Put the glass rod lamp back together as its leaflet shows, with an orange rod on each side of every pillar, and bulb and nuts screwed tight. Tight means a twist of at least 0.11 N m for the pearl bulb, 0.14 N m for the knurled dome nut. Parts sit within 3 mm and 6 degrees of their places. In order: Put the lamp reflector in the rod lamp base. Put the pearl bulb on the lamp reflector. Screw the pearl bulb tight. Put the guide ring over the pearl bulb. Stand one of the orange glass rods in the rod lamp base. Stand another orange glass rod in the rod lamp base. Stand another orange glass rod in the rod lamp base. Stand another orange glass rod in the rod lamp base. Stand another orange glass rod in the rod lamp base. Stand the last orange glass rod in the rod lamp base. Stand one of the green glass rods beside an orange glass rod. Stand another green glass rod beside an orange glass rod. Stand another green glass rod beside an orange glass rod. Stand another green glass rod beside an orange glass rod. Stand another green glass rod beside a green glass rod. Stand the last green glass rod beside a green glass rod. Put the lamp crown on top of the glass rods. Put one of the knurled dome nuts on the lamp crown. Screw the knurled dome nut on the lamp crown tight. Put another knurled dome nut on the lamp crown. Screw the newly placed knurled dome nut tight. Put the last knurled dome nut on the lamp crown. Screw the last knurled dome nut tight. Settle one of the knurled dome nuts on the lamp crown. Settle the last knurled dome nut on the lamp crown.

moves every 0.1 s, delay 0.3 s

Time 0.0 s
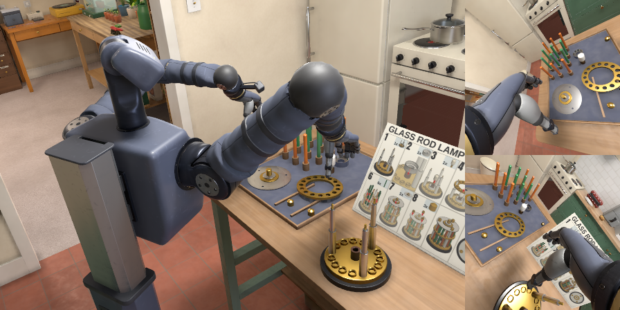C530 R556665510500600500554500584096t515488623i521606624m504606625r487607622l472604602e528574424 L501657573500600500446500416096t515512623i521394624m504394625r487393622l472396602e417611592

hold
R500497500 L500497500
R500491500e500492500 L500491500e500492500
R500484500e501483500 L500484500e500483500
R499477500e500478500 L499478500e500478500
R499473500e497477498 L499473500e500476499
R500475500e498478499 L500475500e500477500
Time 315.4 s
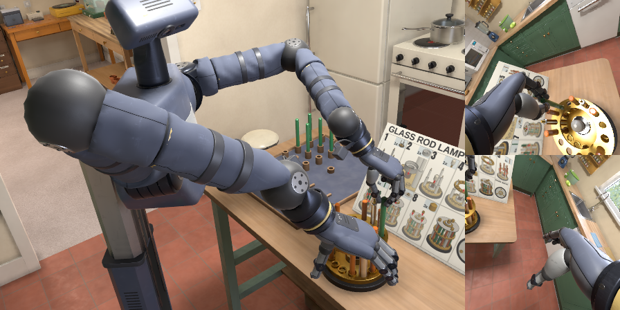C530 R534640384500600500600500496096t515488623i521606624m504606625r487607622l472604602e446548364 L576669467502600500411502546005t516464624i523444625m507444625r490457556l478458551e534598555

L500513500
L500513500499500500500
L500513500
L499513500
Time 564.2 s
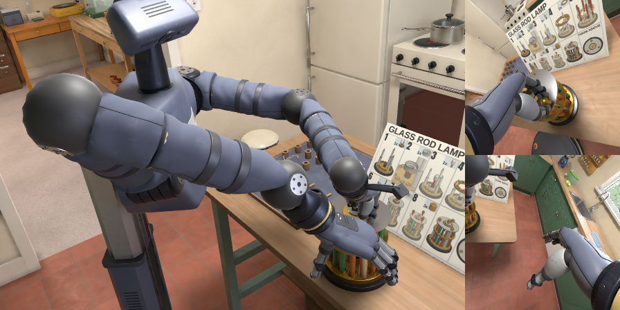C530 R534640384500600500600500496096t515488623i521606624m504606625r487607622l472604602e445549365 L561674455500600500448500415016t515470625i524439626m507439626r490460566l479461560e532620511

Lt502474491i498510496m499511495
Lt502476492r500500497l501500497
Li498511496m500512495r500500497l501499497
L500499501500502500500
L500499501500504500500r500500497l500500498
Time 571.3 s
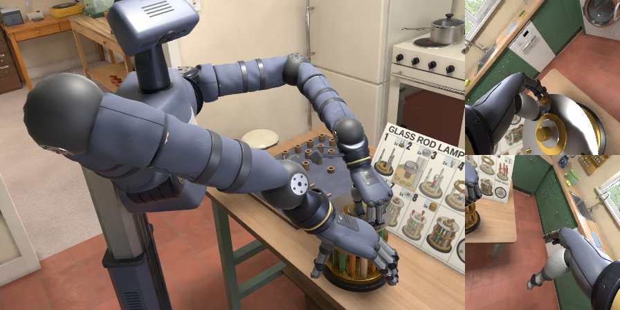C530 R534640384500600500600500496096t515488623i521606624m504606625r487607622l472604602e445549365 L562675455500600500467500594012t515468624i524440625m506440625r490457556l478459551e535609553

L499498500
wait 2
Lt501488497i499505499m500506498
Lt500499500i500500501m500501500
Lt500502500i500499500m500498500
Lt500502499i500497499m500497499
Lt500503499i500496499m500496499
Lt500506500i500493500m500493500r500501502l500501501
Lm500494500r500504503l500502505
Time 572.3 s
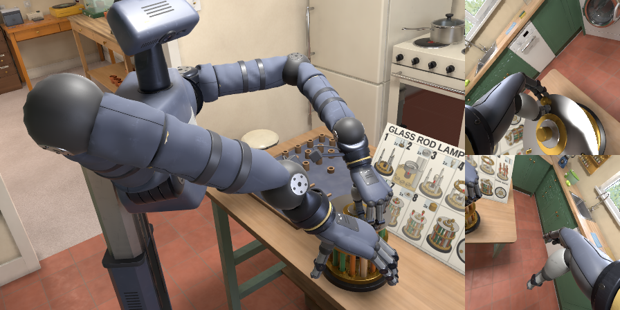C530 R534640384500600500600500496096t515488623i521606624m504606625r487607622l472604602e445549365 L562674455500600500467500594017t515470625i525439626m506438626r490457556l478459551e535608553

Lt501503500i499496500r500501505l500501504
Lm500499500r500501503l500501503
Lr500499505l501501504
Lr500501505l501501504
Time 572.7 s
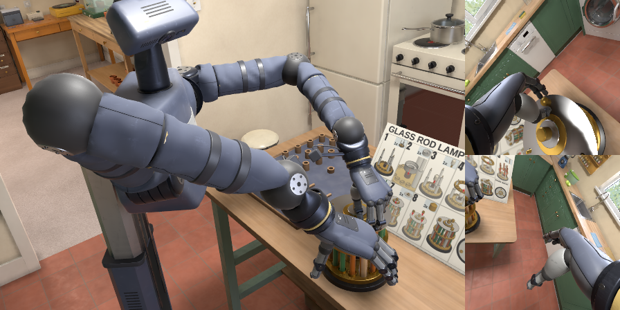C530 R534640384500600500600500496096t515488623i521606624m504606625r487607622l472604602e445549365 L561674455500600500467500594029t514475624i525432625m506431625r490459558l478460553e535608553

Ll501500504
Lr500500502l500500502
Lr500500501
Lr500500501
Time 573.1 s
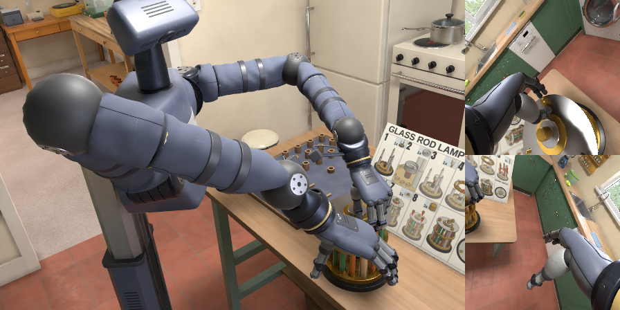C530 R534640384500600500600500496096t515488623i521606624m504606625r487607622l472604602e445549365 L562674455500600500467500594029t515475624i524431625m506431626r490460564l479461558e535608553

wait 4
L501500500500498500500
L501500500500495500500
L500500500500492500500
L499500500500489500500
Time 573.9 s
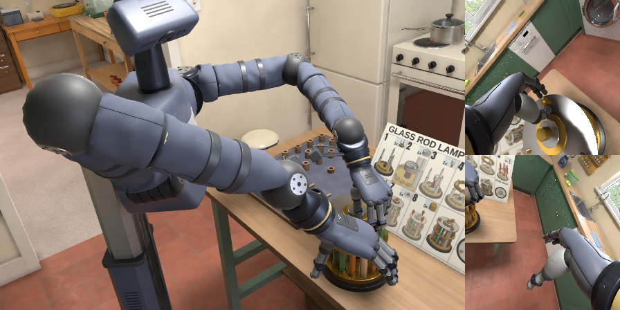C530 R534640384500600500600500496096t515488623i521606624m504606625r487607622l472604602e445549365 L562674455500600500466500594029t515475624i524431625m506431626r490460566l478461559e535608553

L499500500500487500500
L500500500500485500500
L500500500500483500500
L500500500500482500500
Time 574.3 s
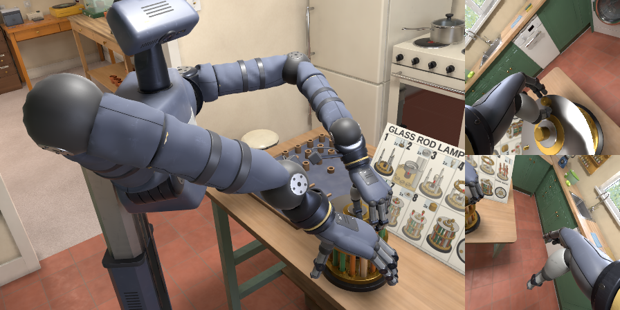C530 R534640384500600500600500496096t515488623i521606624m504606625r487607622l472604602e445549365 L562674455500600500454500589029t515475624i524431625m506431626r490460566l479461560e535607553

L500500500500482500500
L500500499500482500500
L499500499500482500500
L499500500500482500500
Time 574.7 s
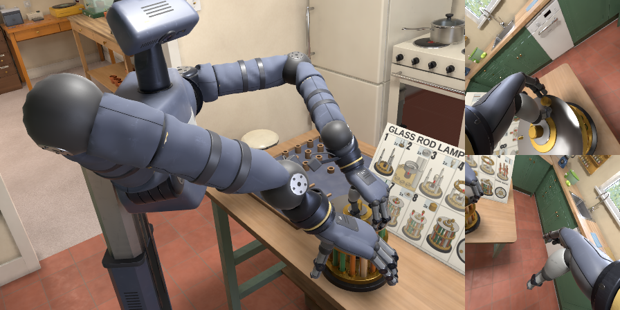C530 R534640384500600500600500496096t515488623i521606624m504606625r487607622l472604602e445549365 L562674455500600500433500574029t515475624i524431625m506431626r490460566l479461560e535608551

L500499500500483500500
L501499500500483499500
L501500500500482499500
L500500500501482500500
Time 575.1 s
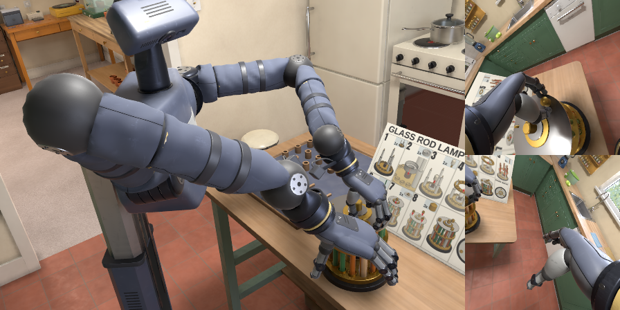C530 R534640384500600500600500496096t515488623i521606624m504606625r487607622l472604602e445549365 L562674455500600500415500553029t515475624i524431625m506431626r490460566l479461560e536609547

L499500500501482500500
L499500500500482500500
L499500500500483500500
L500500501500483500500
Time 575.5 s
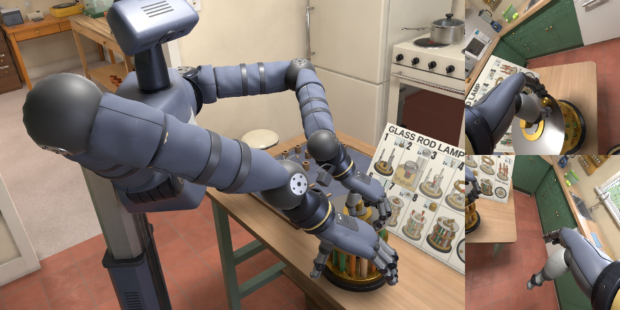C530 R534640384500600500600500496096t515488623i521606624m504606625r487607622l472604602e445549365 L562674455500600500404500528029t515475624i524431625m506431626r490460566l479461560e537610541

L500500500500482500500
L500500500500482500500
L500500500501483500500
L500500500501483500500
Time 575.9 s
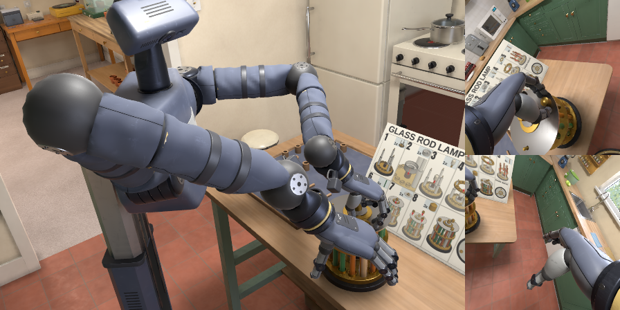C530 R534640384500600500600500496096t515488623i521606624m504606625r487607622l472604602e445549365 L562674455500600500400500505029t515475624i524431625m506431626r490460566l479461560e537611536

L500500500500482500500
L500500501500482500500
L499500500500483500500e497511486
L499500500500483500500
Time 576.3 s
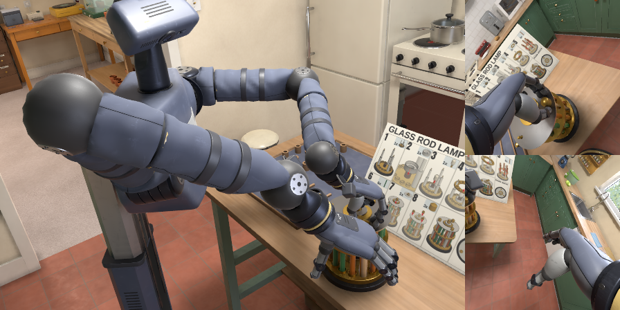C530 R534640384500600500600500496096t515488623i521606624m504606625r487607622l472604602e445549365 L562674455500600500403500475029t515475624i524431625m506431626r490460566l479461560e536612528

L500499500500482500500
L500499500500482500500
L500500500500483500500
L500500501500483500500
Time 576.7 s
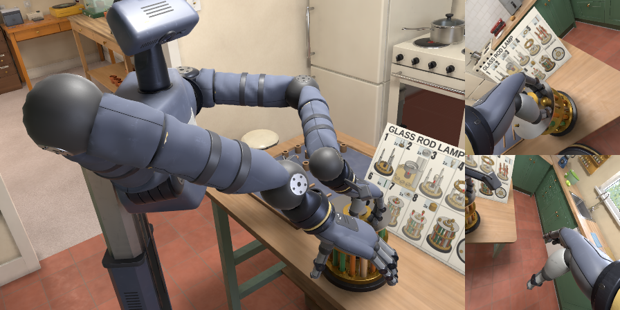C530 R534640384500600500600500496096t515488623i521606624m504606625r487607622l472604602e445549365 L561674455500600500413500450029t515475624i524431625m506431626r490460566l479461560e535616522

L501500501500483500500
L500501500500484500500
L500500500501486500500
L499499500501489500500
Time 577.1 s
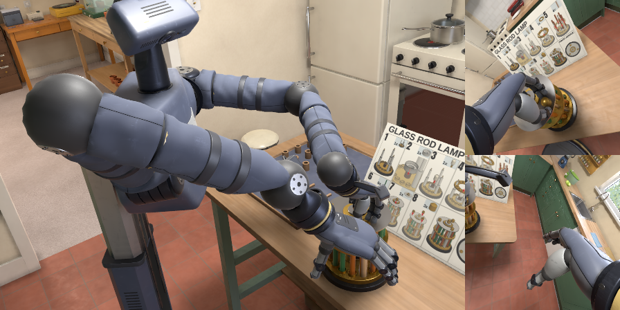C530 R534640384500600500600500496096t515488623i521606624m504606625r487607622l472604602e445549365 L562674455500600500429500429029t515475624i524431625m506431626r490460566l479461560e533618516

L499500500500492500500
L500500501500495500500
L500500501500497500500
hold
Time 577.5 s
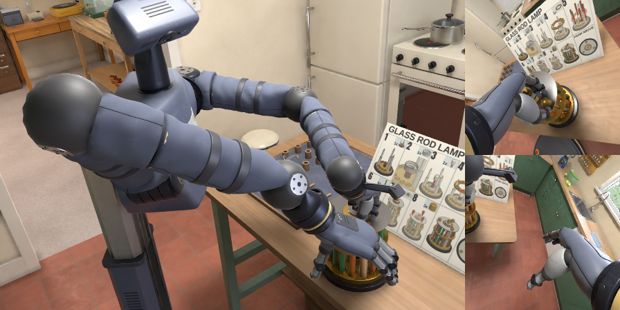C530 R534640384500600500600500496096t515488623i521606624m504606625r487607622l472604602e445549365 L561674455500600500444500417029t515475624i524431625m506431626r490460566l479461560e532619511

L500500500
hold
Lt500497501i500503501m500505500
Li500504501
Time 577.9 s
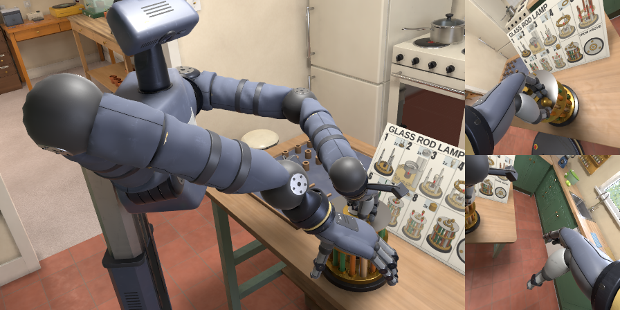C530 R534640384500600500600500496096t515488623i521606624m504606625r487607622l472604602e445549365 L562674455500600500448500415029t515475624i524431625m506431626r490460566l479461560e532619511

Lt500496500i500505500m500506500
Lt500494500i500507500m500506500
Li500507500m500506500
Lt499500500i500506500m500506500
Li500507499m500501499
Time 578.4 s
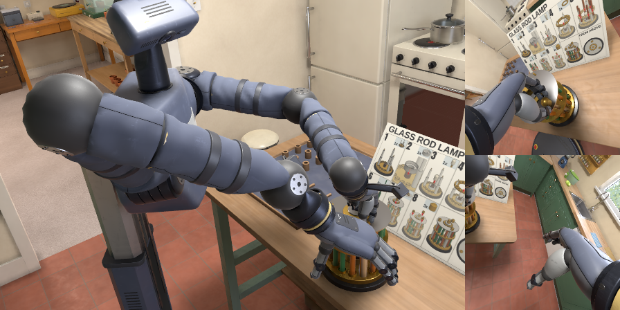C530 R534640384500600500600500496096t515488623i521606624m504606625r487607622l472604602e445549365 L562674455500600500448500415020t515472625i524436626m506437626r490460566l479461560e532619511

Lt500489497i499505498m500504498r500500499l500500499
Lt502479494i498508497m499507496r500500497l501500498
Lt502475492i498508496m499509496l501500497
Lt502481494i499508497m500507497r500500497
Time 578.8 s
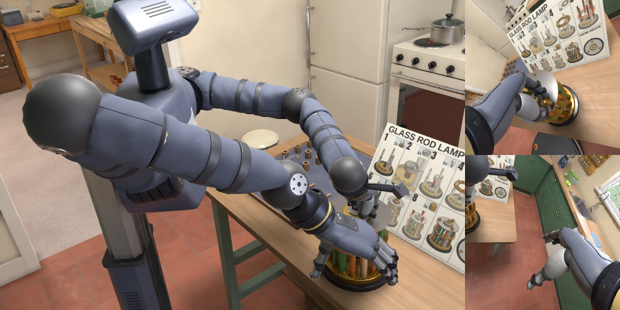C530 R534640384500600500600500496096t515488623i521606624m504606625r487607622l472604602e445549365 L562674455500600500448500415016t515472625i524442626m506441625r490460566l478461559e532619511

Lr500500497l501499497
Li498509497m500508497r500500497
Lt501482494r500500497l500500498
Lt501481494r500500497l500500498
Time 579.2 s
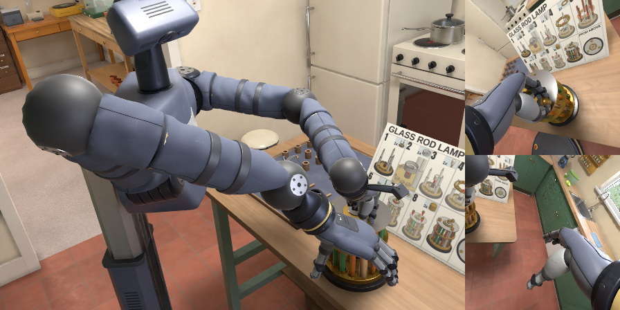C530 R534640384500600500600500496096t515488623i521606624m504606625r487607622l472604602e445549365 L561674455500600500448500415013t515469624i524441625m506441625r490460563l479461557e532619511

Lt501480494l500500498
L500499501500502500500m500509496r500499497l500499498
L500499500500505500500t502479493i498510496
L500500501500507500500l500499499
L500500501499509500500r499499499l500499499
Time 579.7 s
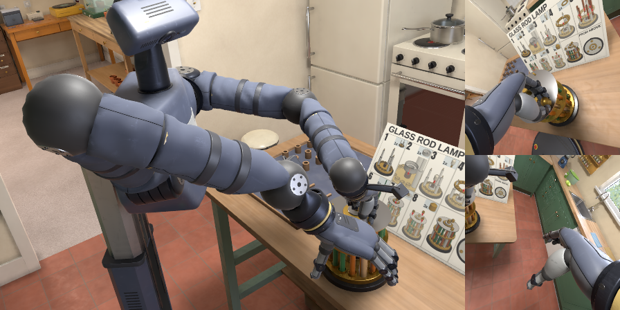C530 R534640384500600500600500496096t515488623i521606624m504606625r487607622l472604602e445549365 L561674455500600500447500415014t515469625i524441626m506441625r490460559l479460553e532619511

L500499500500511500500t501478492
L500499500500513500500t501477491i498511496m499510495r499498499l500499499
L500499500500514500500
L500499501500515500500t501477491i498512496
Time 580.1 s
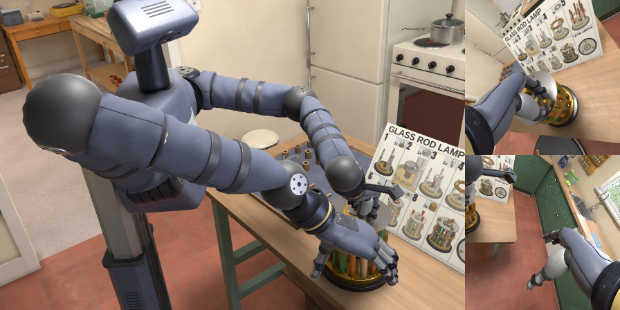C530 R534640384500600500600500496096t515488623i521606624m504606625r487607622l472604602e445549365 L561674455500600500438500422013t516469625i524441625m507441625r490459557l478459552e533618514

L500499500500515500500
L501498500500515500500
L501498500499515500500
L501499500499515500500
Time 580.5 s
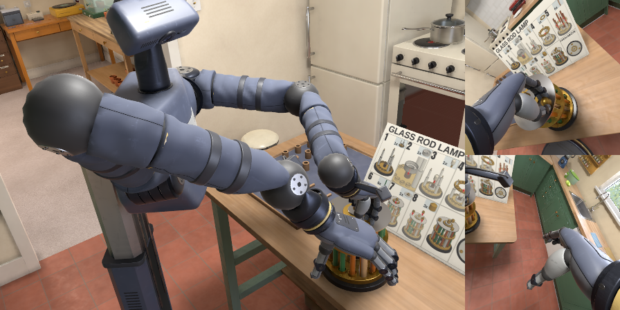C530 R534640384500600500600500496096t515488623i521606624m504606625r487607622l472604602e445549365 L561674455500600500422500437013t516469624i524441625m506441625r490457556l478458551e534616519

L500499500500514500500e502502513
L500499500500513500500
L500499500500511500500
L500498500500509500500
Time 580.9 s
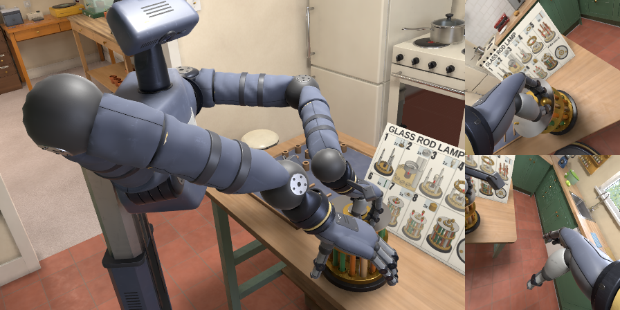C530 R534640384500600500600500496096t515488623i521606624m504606625r487607622l472604602e445549365 L562674455500600500410500456013t516469624i524441625m506441625r490457556l478458551e535615524

L500499500500507500500
L500499500499505500500
hold
hold
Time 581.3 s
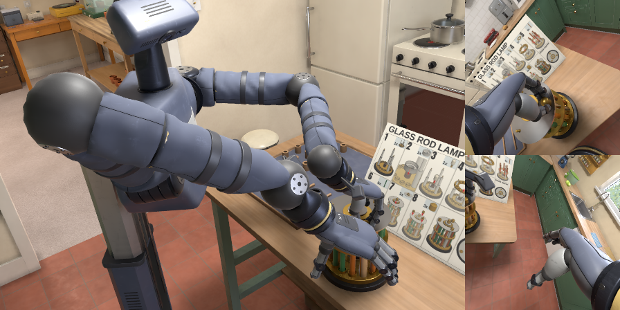C530 R534640384500600500600500496096t515488623i521606624m504606625r487607622l472604602e445549365 L562674455500600501404500471013t516469624i524441625m506441625r490457556l478458551e536614528

hold
hold
L500499500500502500500
L500499500500504500500
L500499501500507500500
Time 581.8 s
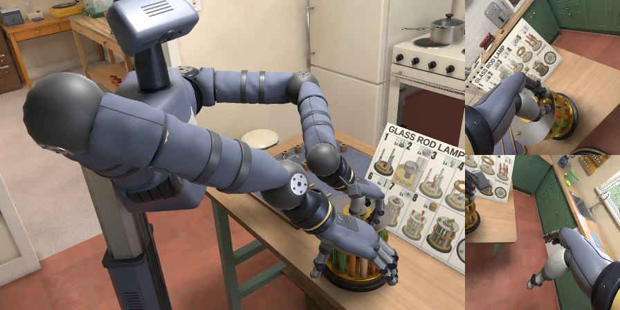C530 R534640384500600500600500496096t515488623i521606624m504606625r487607622l472604602e445549365 L562674455500600500404500473013t516469624i524441625m506441625r490457556l478458551e536614528

L500499501500509500500
L500499501500511500500
L500499501500513500500
L500499501500514500500
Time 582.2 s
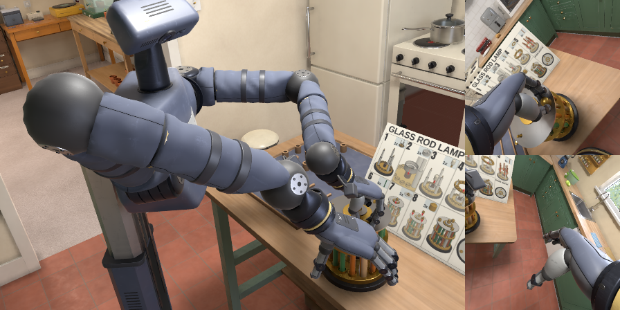C530 R534640384500600500600500496096t515488623i521606624m504606625r487607622l472604602e445549365 L562674455500600500401500483013t516469624i524441625m506441625r490457556l478458551e536613531

L500499501500515500500
L500499500500515500500
L500500500500515500500
L500500500499515500500
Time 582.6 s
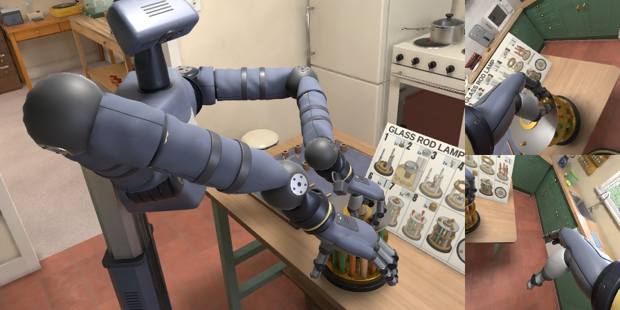C530 R534640384500600500600500496096t515488623i521606624m504606625r487607622l472604602e445549365 L562674455500600500400500501013t516469624i524441626m506441625r490457556l478458551e537612535

L500500500499515500500
L500500500500514500500
L500500500500513500500
L500499501500511500500
